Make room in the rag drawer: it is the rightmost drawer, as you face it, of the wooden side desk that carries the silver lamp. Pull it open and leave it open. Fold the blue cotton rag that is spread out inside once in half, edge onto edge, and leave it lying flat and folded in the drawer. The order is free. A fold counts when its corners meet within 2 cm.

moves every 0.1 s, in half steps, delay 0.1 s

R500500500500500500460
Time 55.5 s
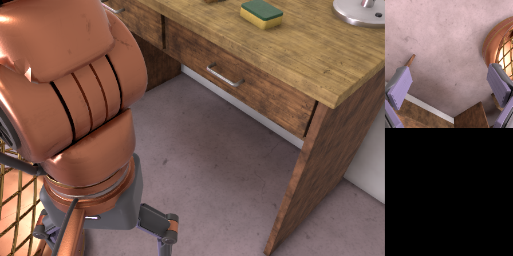C545 R478592291500600500400500504096e436510328

R503500508501498498460
R506504524501496496460
R512510547502492494460
R518516571503488493460
R527520592504484491460
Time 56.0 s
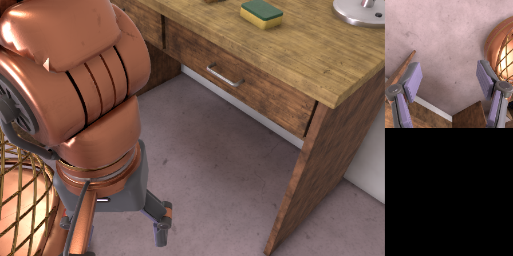C545 R481594300504600501400504498064e436506332

R531522610504482489462
R532524619507480488500
R532526619508478486500
R535524616506480485500
R534526620506480485500
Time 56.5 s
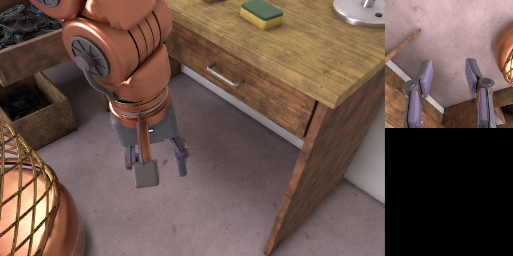C545 R490601331515599507403516480036e437503345

R532528619508478486500
R532526619508478486500
R534526620508480486500
R534528620507480488500
R535526618506480485500
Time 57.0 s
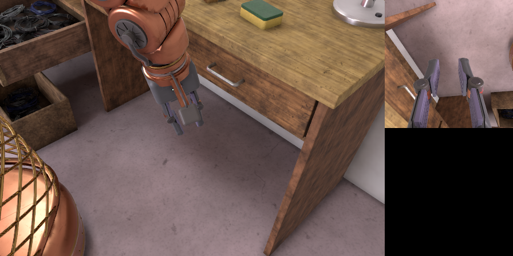C545 R499608363524596516411528463026e441506360

R535526618506480485500
R532526619506480485500
R535526618506480485500
R532526619506480485500e524530567
R535528618506480485500
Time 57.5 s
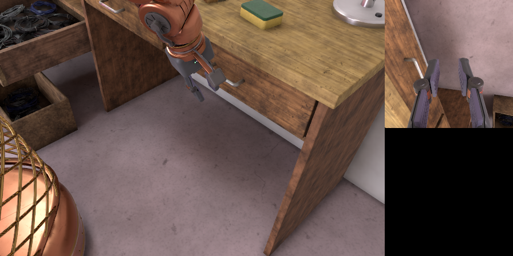C545 R508615395531591525424540449026e447514378

R532524608506480485500
R529520599507482488500
R520516576506486489500
R514514554503492493500
R508504529502496494500
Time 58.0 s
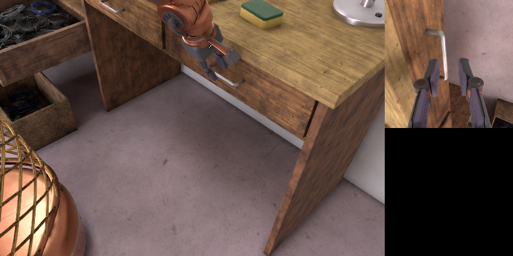C545 R515621418535587534436549441026e451523393

R505500510
hold
hold
R501502503
R501514509
R501526515
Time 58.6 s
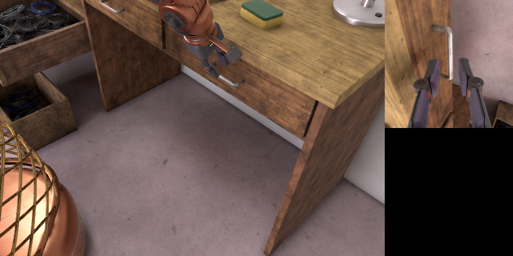C545 R516621420536587535437550441026e451525395

R504542523
R509552527
R510550523
R510534514
R506518507
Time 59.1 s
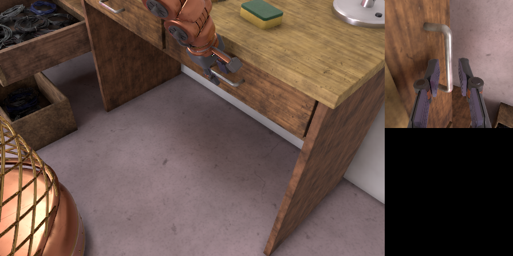C545 R518633426535587535437550440026e453536402

hold
hold
hold
R499500497500500500474
R497500497
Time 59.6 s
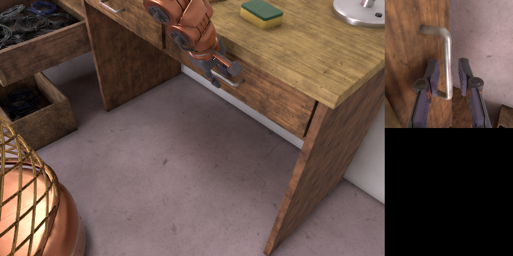C545 R518634427536587535437550441026e453536403

R491500490497502501500
R483500483
R467500468496500505500
R452502456493500508500
R440502443491500512500
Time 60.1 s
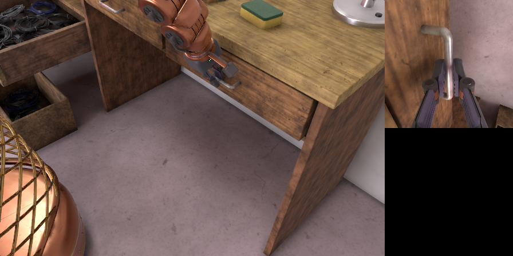C545 R514634422535588532436548440009e451532398

R431502433491500512500
R426502429491500514500
R425502427490500515500
R425502427490500515500
R424504424490500515500
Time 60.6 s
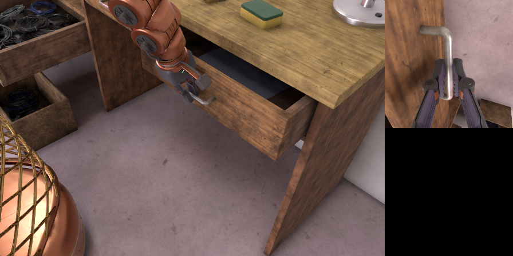C545 R495634405527593524433536436009e446523383

R426504425490500515500
R425504427490500515500
R427504428490502515500
R426504425488502515500e488480476
R428504426488500515500e488482481
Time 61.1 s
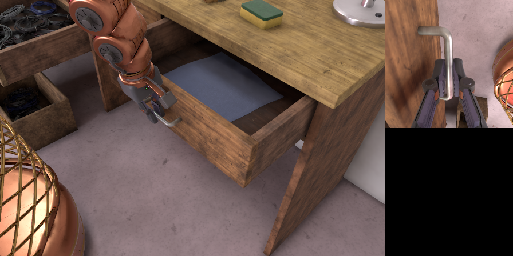C545 R475634387518597515430523433009e441516372

R429504428490500515500
R439504436491502514500
R451504447492502510500
R464504461493502508500
R475504471
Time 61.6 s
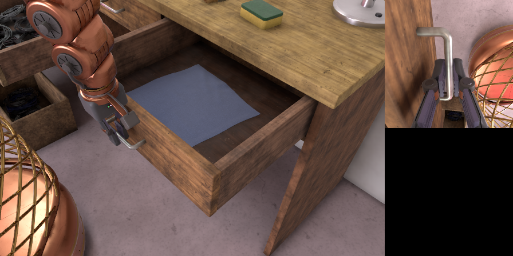C545 R459634372509599508428512432009e436513366

R489504483496500505500
hold
hold
R500504494500500500513
hold
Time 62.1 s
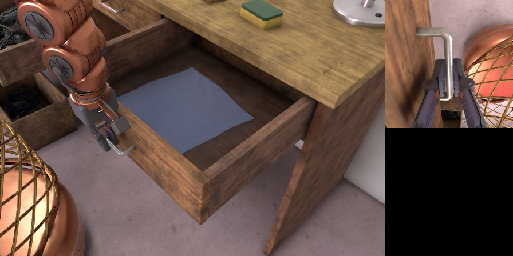C545 R457634369507600506428509431009e436513366

R499504497
hold
R497498501
R498482499
R498464499500502500500
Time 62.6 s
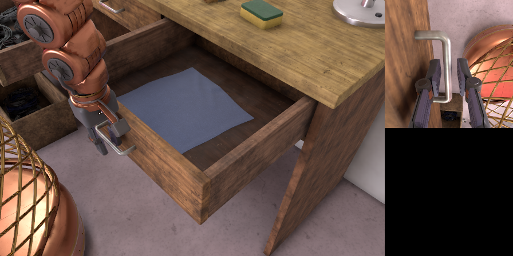C545 R457633369507600506428509431022e436512365

R496440499499508502500
R498422499497518503500
R504410506493538502500
R505412515490556505500
R512420526487564506500e489444609
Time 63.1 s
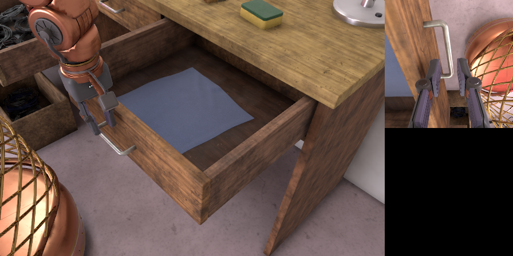C545 R456615369506600501415506448022e429494377

R521438534487566506500e497468614
R526456540490566505500e503490606
R525474541490566505500e507510595
R529484547489566507500e512520581
R532486551490566505500e512528564
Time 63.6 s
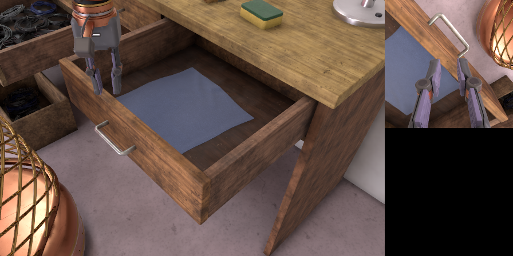C545 R462601379499599488400499506022e430492403

R535486554488566504500
R531488554488566504500
R530490550490560503500
R527492542492554503500
R520496531497540503500
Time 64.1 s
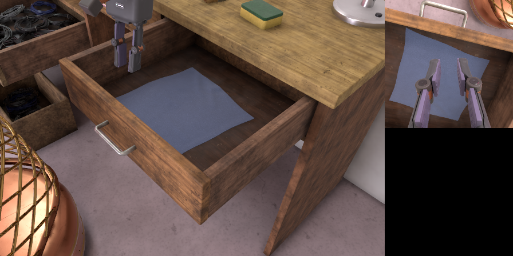C545 R470598392485597481420500560022e434499411

R514496520500526500500
R507498509500514500500
hold
hold
hold
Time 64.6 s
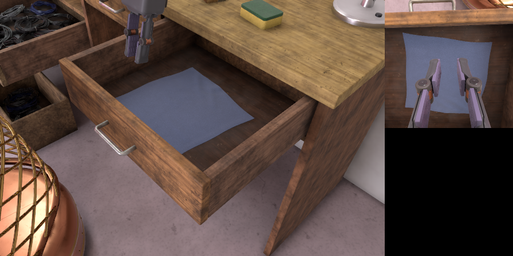C545 R472597396481596482431500573022e437500410

R491512512503502499497
R482530525503504497500
R468552546507506494500
R458570561508508490500
R449582568509510488500
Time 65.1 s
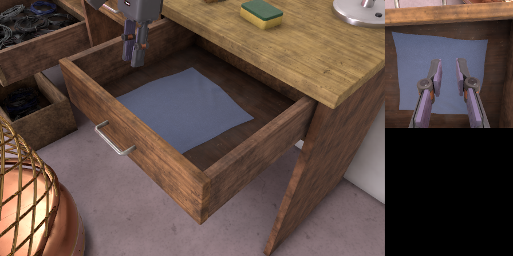C545 R467606403484598486434499575019e434504418

R448588570509512488500e470544568
R454596560506510489500
R465600542505506493500
R477596521
R493580506501500496500
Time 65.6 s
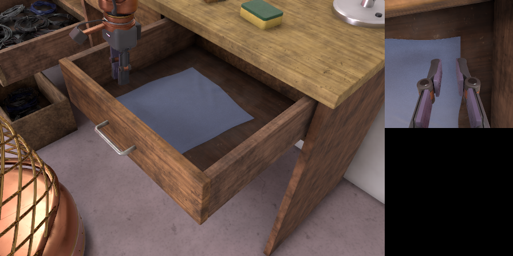C545 R456632418490599494441499580019e433519429

R498560499
R500536500
R500516500
R500508500
hold
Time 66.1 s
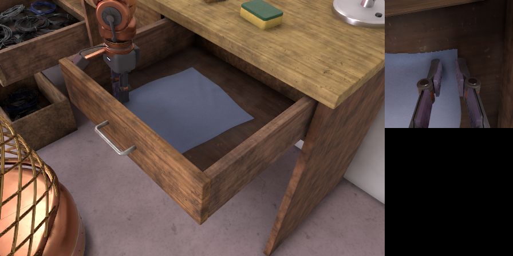C545 R455642418492599494440500580019e435525428

hold
R501508498500500500490
R501506498500500500490
R501506496499500502490
R501506496497500501492
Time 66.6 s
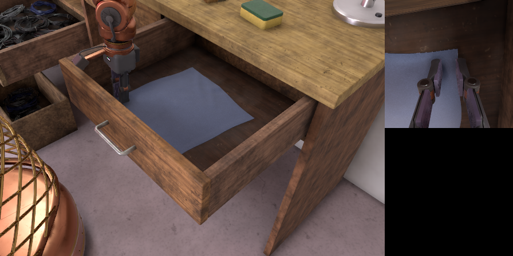C545 R455642418492600494440500580013e435525427

R501506496498500499495
R501504496
R501504496
hold
hold
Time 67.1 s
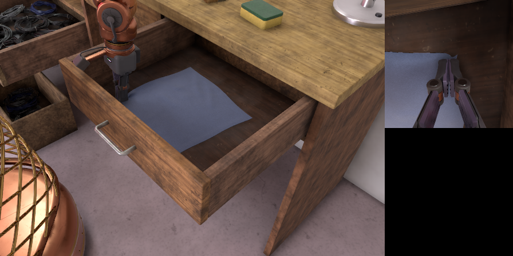C545 R456643417492599494441500580000e435526427

R503492497
R509478493499500502500
R514460490
R517450489499500502500
R516456491497500501500
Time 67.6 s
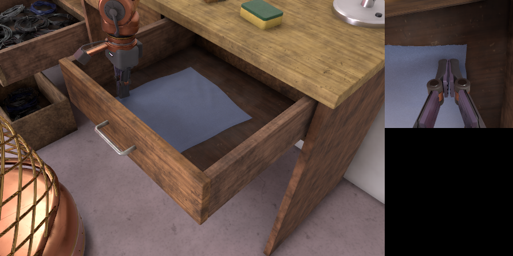C545 R458635415491599493441500580000e435520426

R514468492
R506484496499500502500
hold
hold
hold
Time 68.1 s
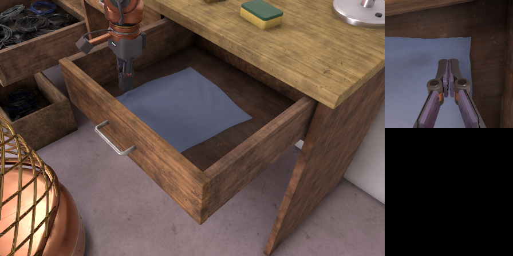C545 R460631414490599492441500580000e435517425

R491510507500502500522
R481522516501504498500
R478540518503504499500e494528515
R482550514503504499500e498540510
R491544507
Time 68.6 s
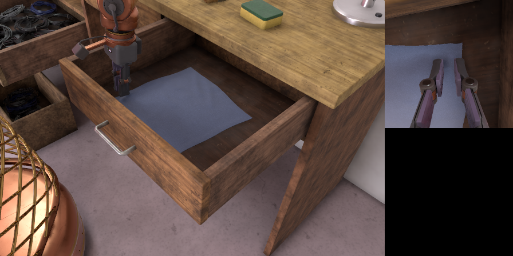C545 R456639417490599494443500582022e434523427

R497528503
R500514500
hold
hold
R499506502
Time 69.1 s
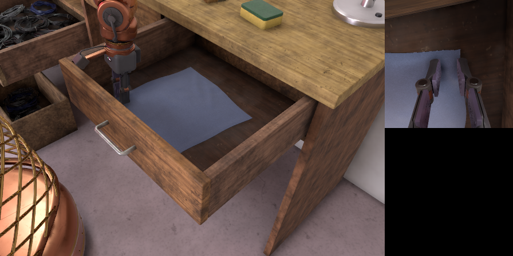C545 R455642417491599494443500582022e435526427

R499506502500500500490
R500506500500500500490
R501506498500500500490
R501506496500500500491
R501504496500500500494
hold
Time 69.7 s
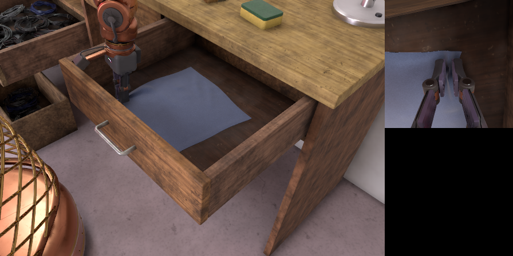C545 R456642417492600494443500582004e435526427

R499504497
hold
R498504499499500502495
hold
hold
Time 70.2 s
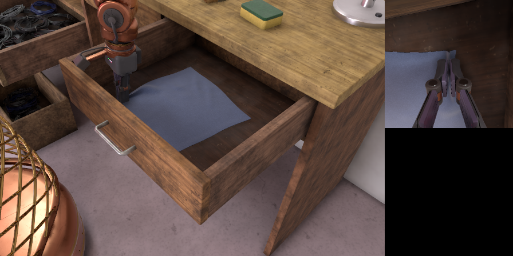C545 R456642417492599494443500582002e435526427

R504490495
R510472491499500502500
R520450480
R533438470497500503500
R545442453493498508500
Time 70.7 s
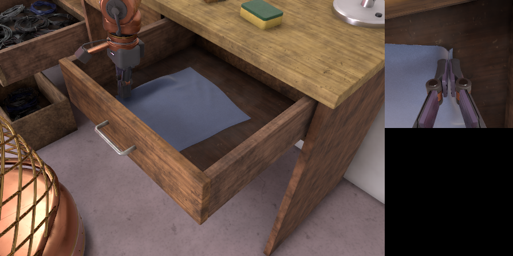C545 R461633413491599493443500582002e436519423

R552452436489498513500
R557468421486500514500
R560486416487500512500
R557510412489500511500
R552528413489500511500e560554420
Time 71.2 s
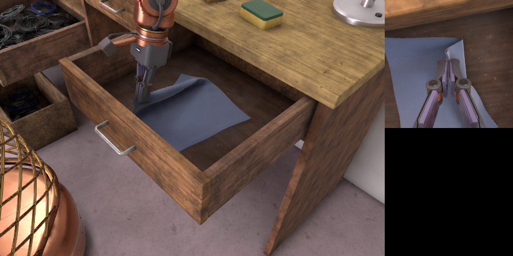C545 R475626393479596481442503581002e447523402

R544542418490500509500e550566431
R536546426489498507500e536572443
R529540434e524562447
R529536447496500500500
R521530456
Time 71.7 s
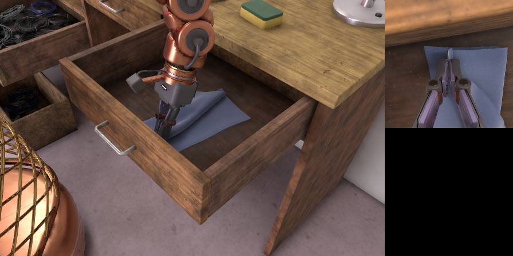C545 R485637374472593475442505581002e457540386

R516522468
R504514482
R502504494
hold
hold
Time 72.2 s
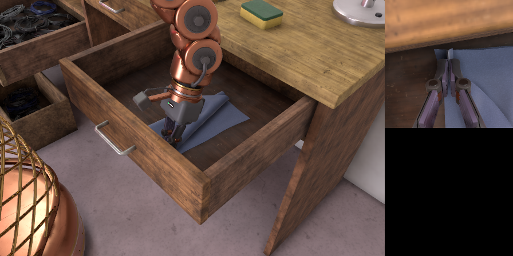C545 R487640370473593475442505581002e458544383

R500500500
R500500500500500500540
R503496499500500500540
R504490500500500500540
R507478505500498500540
R509462510500498500540
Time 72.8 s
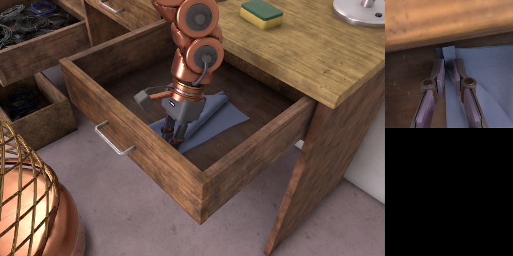C545 R488638370473593474441505581021e459542383

R512436519500498500540
R511418528502498501540e492446516
R497416537505494498540e481428521
R480424542508492497540
R468430546510490497540
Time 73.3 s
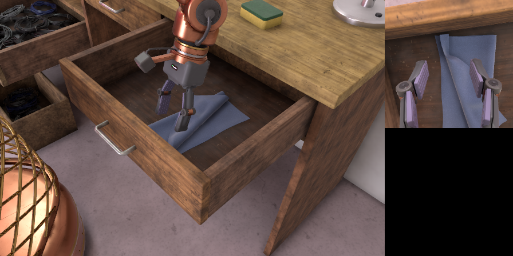C545 R488618378477594476438504578065e454525389

R462434545510490497500e454424536
R459438547510490497500
R466450539509492499500
R472462530506494502500
R484478520504496501500
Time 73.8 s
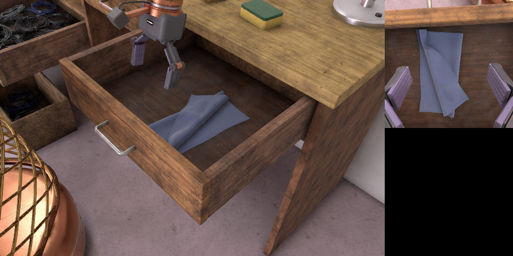C545 R479603388482597482432501573096e443507400

hold
hold
R507508509502494501460
R519518524505488498460
R535532543508478495460
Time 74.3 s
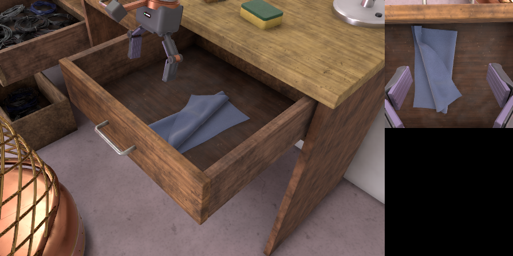C545 R480604392483597483428499570090e443507401

R548544561514468490460
R558556573517460489460e522562498
R563560577519456488460
R566564580522454487460
R558566578520456486464e529566507
